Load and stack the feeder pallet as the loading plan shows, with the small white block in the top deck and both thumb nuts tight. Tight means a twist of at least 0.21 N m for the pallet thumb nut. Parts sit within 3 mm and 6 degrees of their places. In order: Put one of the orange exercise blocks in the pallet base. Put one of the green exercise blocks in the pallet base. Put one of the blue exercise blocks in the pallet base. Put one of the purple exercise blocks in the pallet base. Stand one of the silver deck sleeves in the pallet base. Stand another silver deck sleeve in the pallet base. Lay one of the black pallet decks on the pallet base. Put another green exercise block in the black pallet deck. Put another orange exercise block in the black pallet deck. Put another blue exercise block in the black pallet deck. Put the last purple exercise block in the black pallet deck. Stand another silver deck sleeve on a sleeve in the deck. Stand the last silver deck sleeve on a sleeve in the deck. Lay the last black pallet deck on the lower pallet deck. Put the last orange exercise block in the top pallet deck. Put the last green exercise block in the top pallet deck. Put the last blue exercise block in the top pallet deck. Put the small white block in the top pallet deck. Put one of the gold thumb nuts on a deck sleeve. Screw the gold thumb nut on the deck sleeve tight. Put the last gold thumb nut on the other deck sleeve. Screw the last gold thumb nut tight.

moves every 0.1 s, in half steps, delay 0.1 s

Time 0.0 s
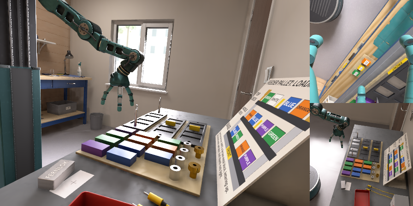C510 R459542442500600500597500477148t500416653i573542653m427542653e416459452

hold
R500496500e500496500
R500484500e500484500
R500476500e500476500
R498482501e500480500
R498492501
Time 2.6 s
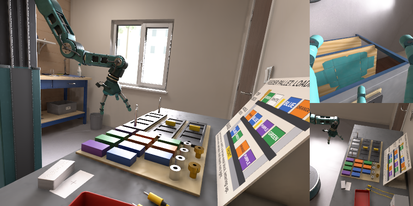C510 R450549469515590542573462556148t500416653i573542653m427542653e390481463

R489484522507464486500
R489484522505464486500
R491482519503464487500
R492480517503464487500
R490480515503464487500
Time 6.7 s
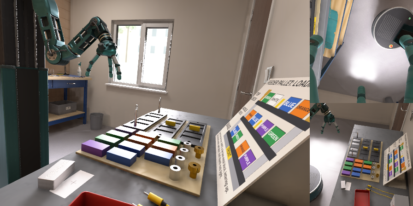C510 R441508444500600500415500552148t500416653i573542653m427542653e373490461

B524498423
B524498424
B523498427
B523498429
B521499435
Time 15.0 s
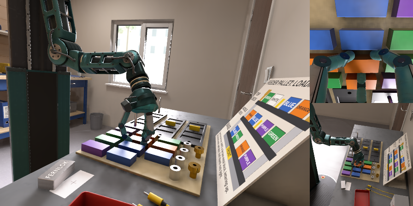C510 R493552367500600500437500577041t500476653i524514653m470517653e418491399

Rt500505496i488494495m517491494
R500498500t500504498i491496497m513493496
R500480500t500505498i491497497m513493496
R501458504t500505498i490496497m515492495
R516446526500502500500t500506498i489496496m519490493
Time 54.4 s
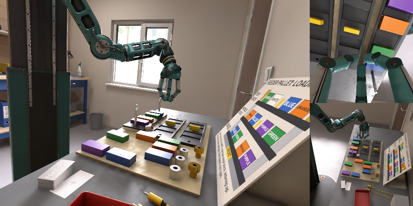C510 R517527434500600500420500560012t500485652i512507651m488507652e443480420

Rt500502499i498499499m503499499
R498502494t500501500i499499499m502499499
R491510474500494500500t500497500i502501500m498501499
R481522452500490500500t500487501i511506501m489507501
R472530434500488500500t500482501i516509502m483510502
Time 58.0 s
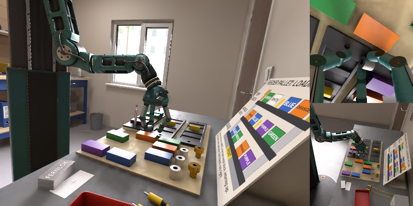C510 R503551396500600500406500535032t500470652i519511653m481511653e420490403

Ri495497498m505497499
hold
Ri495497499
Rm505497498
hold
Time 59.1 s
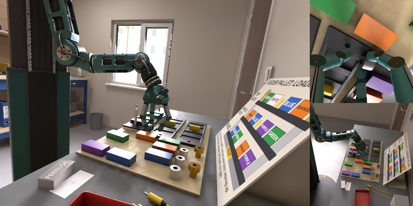C510 R503549396500600500406500535030t500471652i518510653m482510653e420490403

R500468500
R500478500
hold
hold
hold
R497500484492512496500
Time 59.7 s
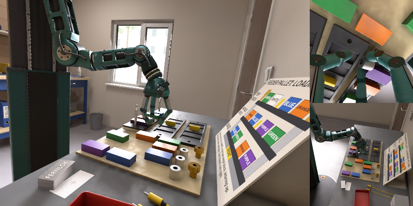C510 R503543396500600500406500535030t500471652i518510654m482510653e420490403

R491498469487526492500
R488498466485530488500
R487498464485528486500
R487498462482528485500
R488498462482526485500
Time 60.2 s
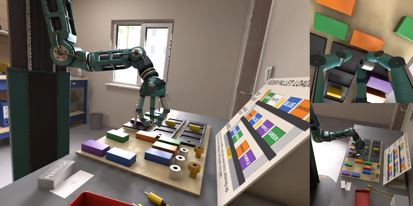C510 R501543389507599489416512553030t500471652i518510654m482510653e416491404

R487498462481522483500
R486498460480520480500
R485498459479518478500
R485496457479516476500
R484498455477510476500
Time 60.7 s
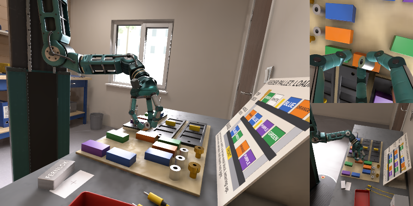C510 R498542377520593470433536565030t500471652i518510654m482510653e408492404

R482500455476506475500
R482502455477500472500
R482504455478492474500
R480506456481484475500
R480514461484480480500
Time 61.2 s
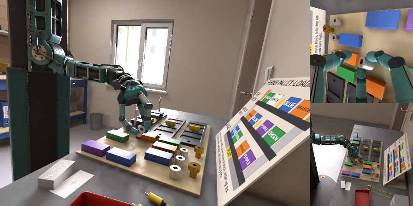C510 R494542364540578452447563557030t500470652i517510654m482510653e397493404

R486526479492486488500
R496532495
R503528501
R503522501
R500516500
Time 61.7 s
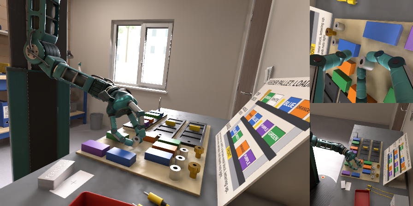C510 R491548359553570451448572547030t500470652i517510654m482510653e393492405

R499512498
hold
hold
hold
R500502500
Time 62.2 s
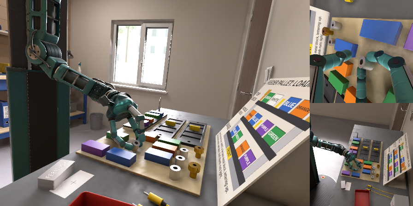C510 R491550359553569451449572547030t500470652i517510653m482510653e394492405

Rt500498500i503502499m497502499
hold
hold
Ri504502500m496502500
Ri504502500m496503500
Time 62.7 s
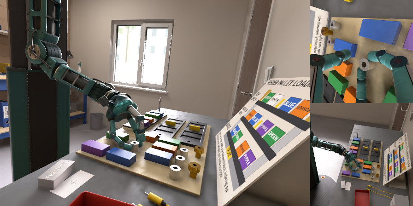C510 R491551359552570451448572547035t500469652i520511653m480512652e394492405

Ri504502500m496503500
Ri504502500m495503500
Ri504502500
hold
hold
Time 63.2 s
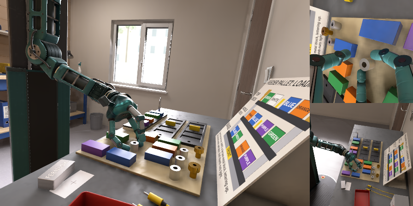C510 R491551359552570451448572547044t500469652i525514653m474515652e394492405

hold
R500486500
R500472500
R500466500
R499466498501502502500
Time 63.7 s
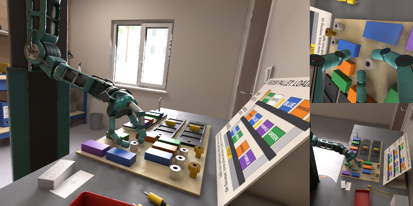C510 R491547359552570451448572547046t500469652i527515653m473516652e393492405

R499472492504514505500
R498482488508526510500
R500488487512528515500
R499492490515526518500
R497494492517522519500
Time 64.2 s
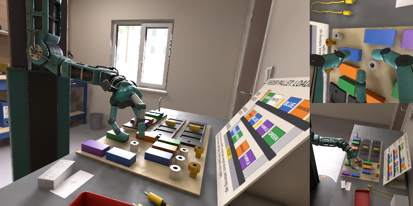C510 R491541357537577448452564560046t500469652i527515653m473516652e396492404

R496494495521518522500
R496496495525514523500
R499498498527508522500
R503500501527500522500
R503502503528494520500
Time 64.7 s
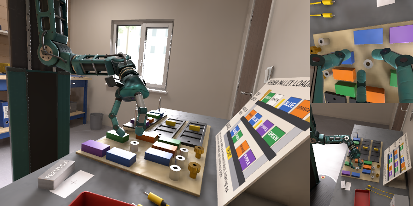C510 R489541356514592463450539577046t500469652i527515653m473516652e406492403

R503500503528488518500
R502500506527484516500
R503500508526480514500
R504500505525476510500
R506500504522474507500
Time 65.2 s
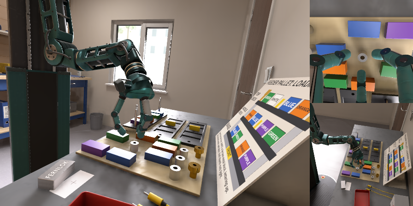C510 R490541358502599488435510575046t500469652i527515653m473516652e414492399

R506500504518474504500
R503500503511484502500
R501500502504494501500
hold
hold
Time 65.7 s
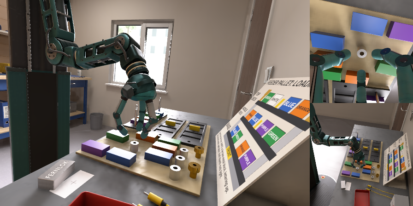C510 R491542359500600500424500565046t500469652i527515653m473516652e417491397

R500504500t500502500i497498500m502499500
R500506500t500507500i495497500m504498500
R498508501t500509500
R498508501t500504500i495497500m504498500
Rt500504500i496498500m504498500
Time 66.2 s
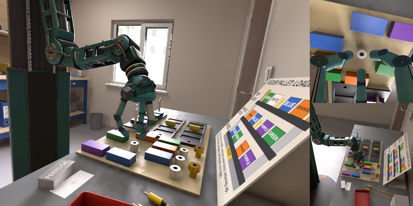C510 R491543359500600500424500565035t500476652i523513653m476514652e417491397

Rm504498500
Rt500501500i498499499m502499499
Rt500504499i493496497m506496498
R500502500t500501500i498499499m501499500
R501514502t500504499i495497498m505497498
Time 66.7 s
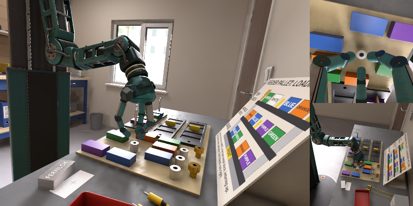C510 R491543360500600500424500565024t500479652i517510651m482511651e417491397

R501526502t500498501i503502502m499501501
R500528500
R500526500
R500520500
R500512500
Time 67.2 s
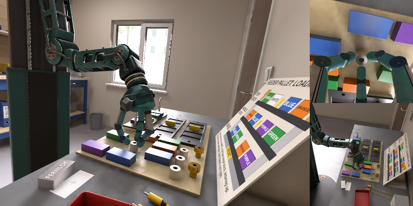C510 R491550360500600500424500565027t500478652i518511653m481511652e416491397

R500506500
hold
hold
hold
R500500500500504500500t500505500i495497500m503498501
R500500500500506500500
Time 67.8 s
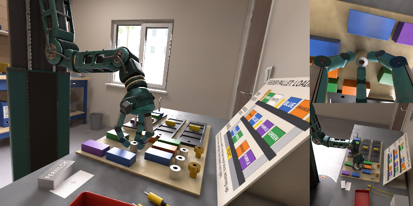C510 R491551360500600500424500565027t500478652i519511653m481511652e416491397

Rt500505500i495497500m504498500
Ri499499500
Rt500503498i495497497m505497497
Rt500507496i490495494m509495495
Rt500509496i487493493m512493494
